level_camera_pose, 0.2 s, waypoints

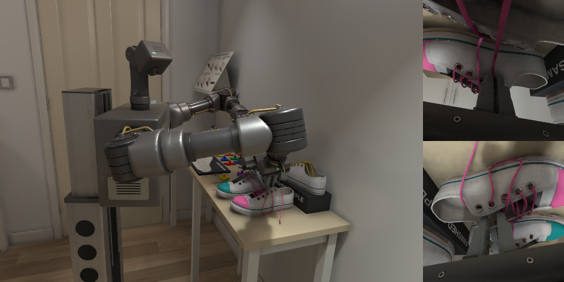R 235 406 947, -1 91 41, -94 14 -32, 12. L 221 419 988, 30 79 -53, 93 -13 33, 3. Base. Camera 507, 1 25 97, 100 -4 0
R559601487499591541406514468012 L555605497530579447593487533003 B500500500

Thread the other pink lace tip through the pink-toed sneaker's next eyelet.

R559604488499591541406514468012 L555605497530579447593487533006
